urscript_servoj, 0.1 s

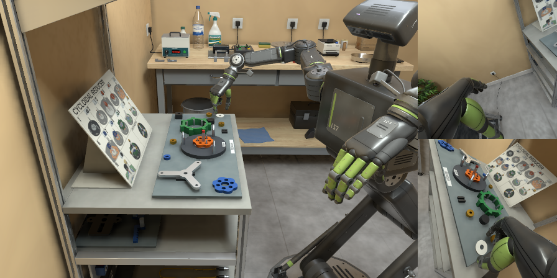R joints 73 118 -85 94 128 -56 -57, 257 -595 51, -2 0 -100, 93 35 -2, 31, tips 15 15 124, 15 79 125, 6 43 75, -10 40 66, -22 39 60. L joints 117 79 -73 129 -86 98 -130, 349 305 262, 0 0 -100, -100 -1 0, 96, tips 15 12 123, 21 -106 124, 4 -106 125, -13 -107 122, -28 -104 102. Torso joints 355. Base. Camera 781 691 618, -30 -83 -46, -94 34 1
servoj([1.2679, 2.0591, -1.4909, 1.6405, 2.2325, -0.9730, -1.0010]) # right
rq_move(171) # right
set_thumb([0.015, 0.015, 0.124]) # right
set_index([0.015, 0.079, 0.125]) # right
set_middle([0.006, 0.043, 0.075]) # right
set_ring([-0.010, 0.040, 0.066]) # right
set_little([-0.022, 0.039, 0.060]) # right
servoj([2.0477, 1.3853, -1.2668, 2.2473, -1.5069, 1.7040, -2.2712]) # left
rq_move(0) # left
set_thumb([0.015, 0.012, 0.123]) # left
set_index([0.021, -0.106, 0.124]) # left
set_middle([0.004, -0.106, 0.125]) # left
set_ring([-0.013, -0.107, 0.122]) # left
set_little([-0.028, -0.104, 0.102]) # left
set_torso([0.355])
set_base([0.000, 0.000, 0.0000])

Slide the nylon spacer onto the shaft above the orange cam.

servoj([1.2681, 2.0562, -1.4930, 1.6372, 2.2328, -0.9718, -1.0028]) # right
set_thumb([0.015, 0.014, 0.124]) # right
set_ring([-0.010, 0.040, 0.067]) # right
set_little([-0.021, 0.039, 0.060]) # right
set_base([0.000, 0.000, 0.0002])
